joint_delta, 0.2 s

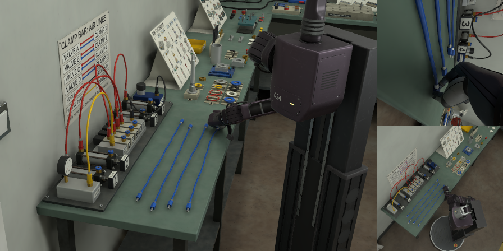R joints -53 1 32 123 -33 -70 30, 6 -455 11, -62 -41 -67, 57 -82 -2, 0, tips 14 32 103, 13 51 106, 6 37 56, -8 34 51, -18 33 46. Torso joints 770. Base. Camera 1131 990 924, -50 -74 -45, -84 55 3

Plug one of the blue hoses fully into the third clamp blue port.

R491501507523515487488500t504532481i509461473m500500499r500500498l500500499 B500500500
